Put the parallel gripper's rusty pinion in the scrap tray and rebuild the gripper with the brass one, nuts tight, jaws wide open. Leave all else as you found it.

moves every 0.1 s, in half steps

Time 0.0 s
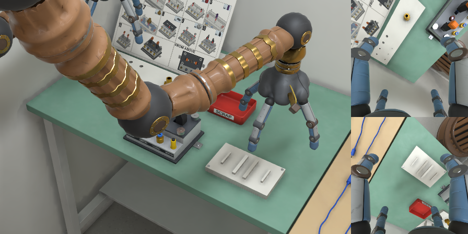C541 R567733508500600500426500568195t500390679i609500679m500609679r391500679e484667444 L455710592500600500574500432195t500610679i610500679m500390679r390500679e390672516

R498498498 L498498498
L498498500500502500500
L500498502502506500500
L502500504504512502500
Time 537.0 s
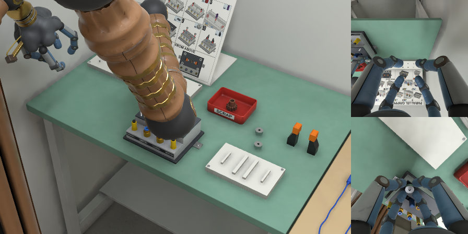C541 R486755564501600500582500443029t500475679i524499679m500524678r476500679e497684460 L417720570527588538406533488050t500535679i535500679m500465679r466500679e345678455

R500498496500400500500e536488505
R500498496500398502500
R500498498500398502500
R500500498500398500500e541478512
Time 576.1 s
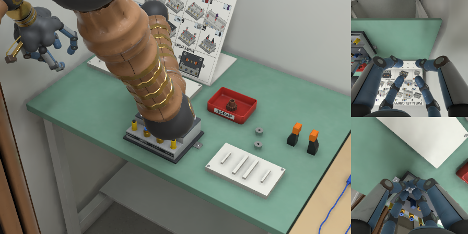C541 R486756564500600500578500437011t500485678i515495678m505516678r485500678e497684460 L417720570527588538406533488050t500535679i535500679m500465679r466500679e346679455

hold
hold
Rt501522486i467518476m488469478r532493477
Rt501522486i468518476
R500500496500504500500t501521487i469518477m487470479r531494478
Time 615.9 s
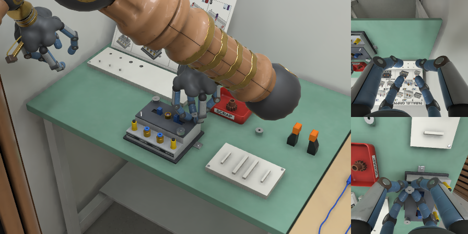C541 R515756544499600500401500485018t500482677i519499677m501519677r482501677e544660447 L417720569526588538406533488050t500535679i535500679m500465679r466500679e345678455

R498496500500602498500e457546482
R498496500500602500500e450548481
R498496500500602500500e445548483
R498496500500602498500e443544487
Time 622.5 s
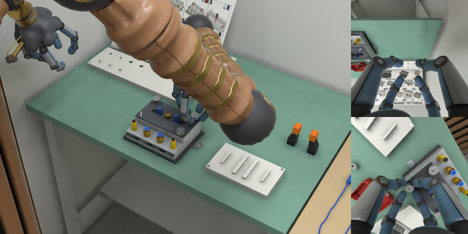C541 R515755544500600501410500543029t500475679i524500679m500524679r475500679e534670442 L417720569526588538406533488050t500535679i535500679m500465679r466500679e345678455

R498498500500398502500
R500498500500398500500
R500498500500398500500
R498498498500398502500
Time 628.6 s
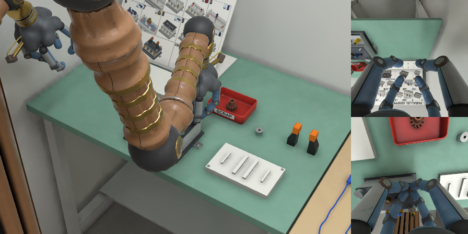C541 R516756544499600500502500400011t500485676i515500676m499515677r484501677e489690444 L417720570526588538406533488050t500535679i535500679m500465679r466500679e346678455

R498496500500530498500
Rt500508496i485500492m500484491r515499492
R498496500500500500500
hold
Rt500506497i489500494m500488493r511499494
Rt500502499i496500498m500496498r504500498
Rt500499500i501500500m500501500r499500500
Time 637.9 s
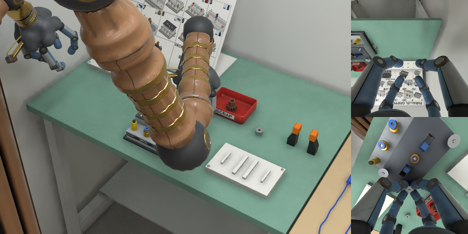C541 R515757544500600500572501569014t500482677i517500677m500516677r482498677e503687441 L417720570526588538406533488050t500535679i535500679m500465679r466500679e345678455

R500496498500576498500
R500496498500576498500
R500496498500576498500
R500496498500576500500i466501475m493467476r534500475
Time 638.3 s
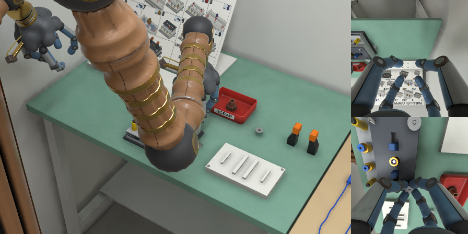C541 R515757544500600499597500525014t500482677i517496677m505516677r482503677e497689442 L417720570526588538406533488050t500535679i535500679m500465679r466500679e345678455

R500494498500576500500i467504475m489468476r534497475e490502503
R500494500500576498500i467506476m487468477r533494476e492502503
R500496500500578498500i467507476r533493476e488504503
R498496498502578500500m496469477r531494478e486504503
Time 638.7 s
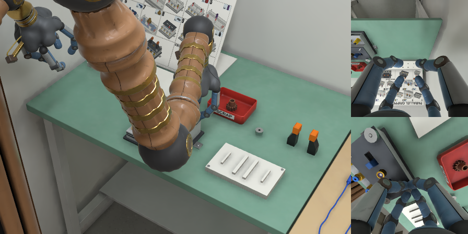C541 R516757544500600499592500460010t500484676i511492674m505513675r485508675e494690443 L417720570526588538406533488050t500535679i535500679m500465679r466500679e345679455

R498496496500576500500i473509480r531491477
R496494496500576498500t500521486i475512481m493471478r530488478
R498494498500576498500i476514482m488473479r527484480
R498492498500576500500i475511481m489474480r526487481
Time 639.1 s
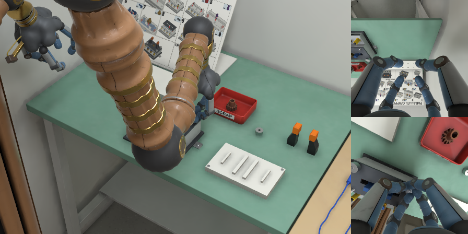C541 R515757544499600499554500416003t500486675i508489672m512509673r491514672e491690443 L417720570526588538406533488050t500535679i535500679m500465679r466500679e345678455

R498490498500576500500r525486481
R494490495500572498500
R491490493500556498500t500519488m488484488r518483487
R493490493500538500500t500520487i478512482r512482492
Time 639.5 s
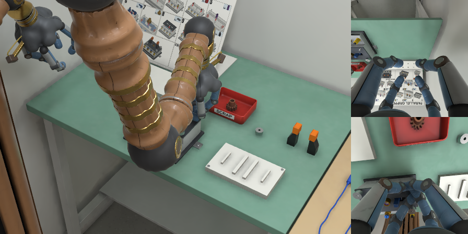C541 R516757545500600500508500400000t500487675i505488671m513499666r500517666e488691444 L417720570526589538406533488050t500535679i535500679m500465679r466500679e345678455

R492490495500520500500t500520487r515483489
hold
R498498498
R498498498500498500500
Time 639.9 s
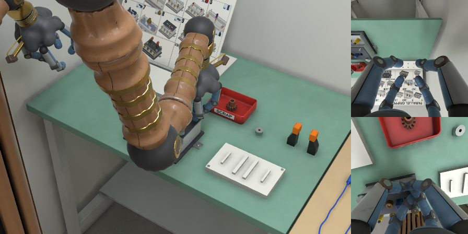C541 R516757545500600499496499400000t500487675i505488672m513499667r500517667e489691444 L417720570526588538406533488050t500535679i535500679m500465679r466500679e345678455

hold
hold
hold
Rt500516490i481507485m492486491r514488491
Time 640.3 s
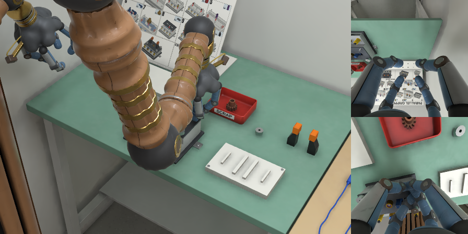C541 R516757545500600499496499400000t500487675i505488672m513499667r500517667e489690445 L417720570526588538406533488050t500535679i535500679m500465679r466500679e345678455

Rt500506496i493504495m496495497r505496497
Rt500499500i501500500m500501500r499500500
Rt500499500i501500500
Rt500492502i512504504m497514506r487497506
Ri515504505m491518509r483491509
Rt500494502m490519510r481490510
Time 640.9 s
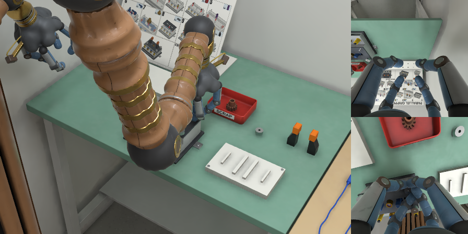C541 R516757544500600499496499400009t500479677i516490675m513508670r494517668e489690444 L417720569526588538406533488050t500535679i535500679m500465679r466500679e345678455

Rt500498501i506507502m490516508r480489510
Rm495508504r479488511
Rm497501500r477487511
Rr476486512
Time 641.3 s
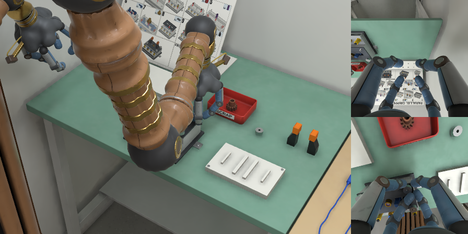C541 R517756544500600499496499400026t500477678i522496677m505522678r490515669e489690444 L417720569526588538406533489050t500535679i535500679m500465679r466500679e346679455

R494502503m499498499r474485513
R496500504r478485510
R498494500i500501500r494492503
R498494498502498500500i501501500m499500500r504498499
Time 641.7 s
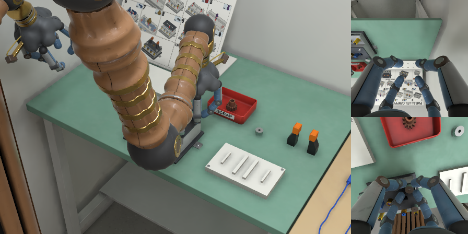C541 R516756544499600499496499400025t500477678i522497677m504522677r466499681e489690445 L417720570526588538406533488050t500535679i535500679m500465679r466500679e346679455

R498496498502480500500i502502501m498501501r509501498
R500496500500458500500t500499500r509503497
R500498500500434498500r506503498
R500498498500414500500i501501501m499501501r502501499
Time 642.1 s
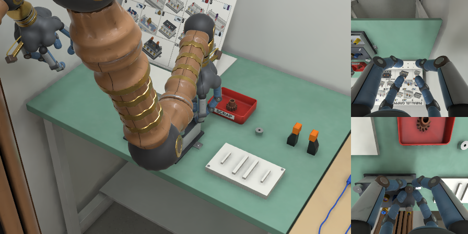C541 R516755545500600499527499404027t500476678i523499678m502522678r476501679e489690444 L417720570526588538406533488050t500535679i535500679m500465679r466500679e346679455

R498498498500404500500t500499501m498502501
R498498498500402500500r499499500e516496495
R498500498500404500500m499501500e518496496
R500500498500404500500e518496496
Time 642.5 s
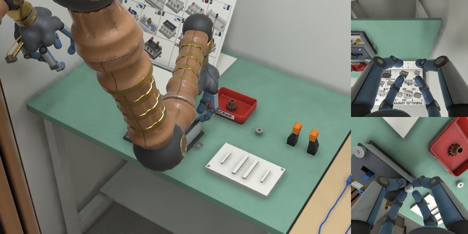C541 R516755544500600499579499439029t500475679i524499679m500524679r476501678e492690444 L417720570526588538406533488050t500535679i535500679m500465679r466500679e345678455

R500498498500402500500i501501500e518496496
R500498498500402502500e520496496
R500498498500402502500m500501500e522496496
R500498498500400500500e524494496
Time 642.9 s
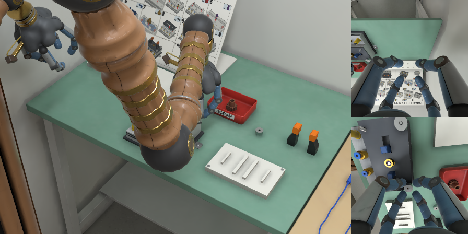C541 R516755544501600500598499519029t500475679i525500679m500524679r476500679e496689442 L417720570526588538406533488050t500535679i535500679m500465679r466500679e346679455

R500498498500400500500e526492496
R500498498500400500500e531492495
R498498498500398500500e537490495
R500498498500398500500e541486496
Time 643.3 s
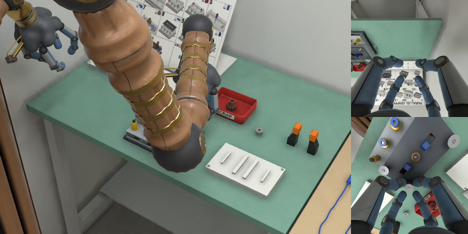C541 R516755545501600501556499583030t500475679i525500679m500525679r475500679e502688441 L417720569526588538406533488050t500535679i535500679m500465679r466500679e346679455

R498500496498398502500e547484496
R500498498498398502500e552480499
R500498498500398502500e556476499
R500498498500400500500e560470498
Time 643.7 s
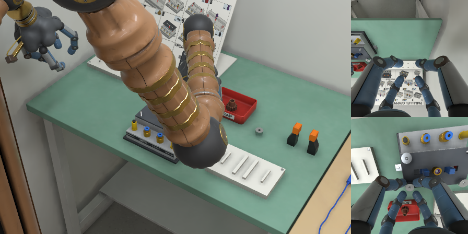C541 R516755544501600500491500600030t500475679i525500679m500525679r475500679e513683440 L417720570526588538406533488050t500535679i535500679m500465679r466500679e346679455

R498498498500400500500e562468502
R500498498500398502500e564464506
R500498498500398502500e566460508
R500498498500398502500
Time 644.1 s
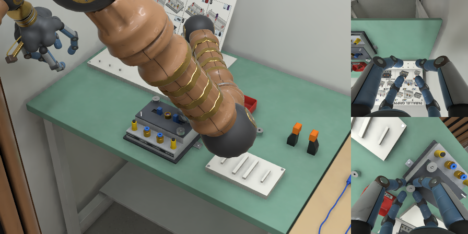C541 R516755544501600501423500564030t500475679i525500679m500525679r475500679e527676441 L417720569526588538406533488050t500535679i535500679m500465679r466500679e345678455

R498498500500398502500
R498498500500400502500
R498498498500400502500
R500496498500398500500
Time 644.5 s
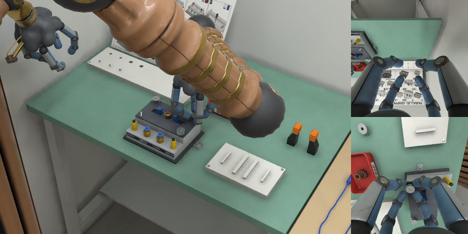C541 R516756544500600500402500482030t500475679i525500679m500525679r475500679e540665444 L417720569526588538406533488050t500535679i535500679m500465679r466500679e345679455

R500496500500398500500
R498498500500398502500
R498498500500410502500
R498496500500432502500
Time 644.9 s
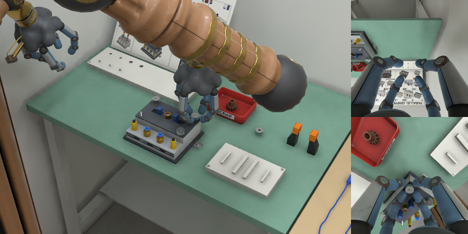C541 R516755544500600500441500419030t500475679i525500679m500525679r475500679e549654450 L417720569526588538406533488050t500535679i535500679m500465679r466500679e345678455

R498498498500458502500
R498502498502482500500
R498504498
R498502498500500500500
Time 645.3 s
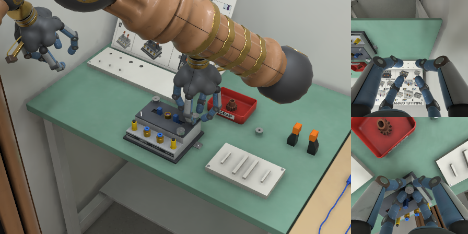C541 R516756544500600500458500409030t500475679i525500679m500525679r475500679e550652452 L417720569526588538406533488050t500535679i535500679m500465679r466500679e345678455

R498502500
hold
hold
hold
Rt500506500i494500500m500495500r505500500
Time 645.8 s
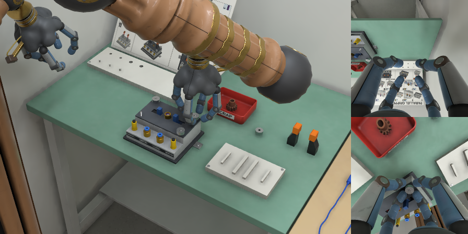C541 R516756544500600500458499409030t500475679i525500679m500525679r476500678e550652452 L417720569526588538406533488050t500535679i535500679m500465679r466500679e345678455

Rt500511500i489500500m500489501r510500501
Rt500504498i494500497m500495498r505500498
Rt500513493i481500490m500481490r519500490
Rt500522486i469500479m500467478r533500478
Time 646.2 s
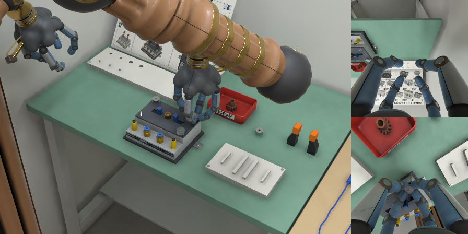C541 R516756544499600500458499409018t500482678i518500678m500520679r480500679e550652452 L417720569526588538406533488050t500535679i535500679m500465679r466500679e345679455

Rt500527483i463500474m500462473r539500473
Rt500522486i468500478m499465476r535499476
Rt500522486i467500477m498465475r536499474
Rt500518489i474500483m497471481r530498480
Rt500516490i476501484m497473483r529499482
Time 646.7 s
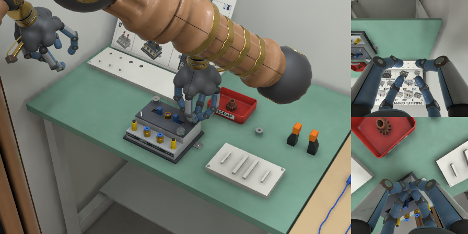C541 R516756544499600500458500409011t500486677i514500677m502517678r483501678e550652452 L417720569526588538406533488050t500535679i535500679m500465679r466500679e345678455

R498498500500510500500
R498498500500524500500t500519488i472501481m497470480r532499479
R498498500500544500500t500522486i469501478m496466476r536498475
R498500500500564500500t500524484i466502474m495463473r538497471e481526486
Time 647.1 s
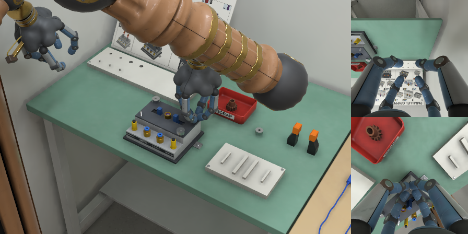C541 R516756544499600500437499423010t500486677i514497677m506516677r484504678e548655450 L417720569526588538406533488050t500535679i535500679m500465679r466500679e345679455

R498500500500574500500m492463473r538495472e475532484
R500500498500576498500i465506474m488464474r536491473
R500498498500578498500t500521486i469509478m484469478r532488477
R496498500500578500500t501523484i470512477m481470478r535482474
